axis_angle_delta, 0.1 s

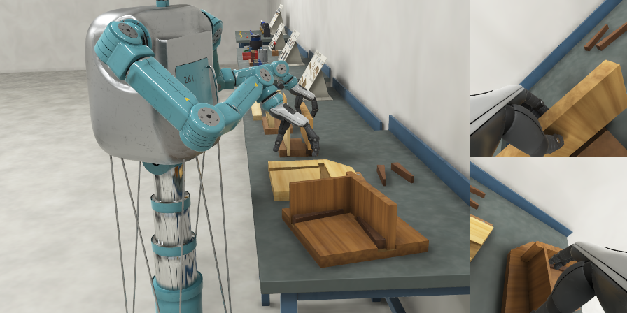R 408 33 209, 0 0 -100, 100 0 0, 96, tips 15 -12 123, 21 106 124, 4 106 125. L 242 668 143, 0 0 -100, -91 -42 0, 17, tips 16 -29 124, 21 -61 125, 4 -62 126. Base. Camera 894 -1436 679, -40 87 -30, 91 41 -4

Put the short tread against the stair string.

right position: 0.0 0.0 0.0
left position: 2.2 -4.3 1.4; rotation: 0.51 0.86 -0.04 0.4; gripper: 0.2; thumb: 0.2 -1.8 -0.6; index: -0.1 1.4 -0.5; middle: 0.0 0.6 -0.2
base: 0.0 0.0 0.0
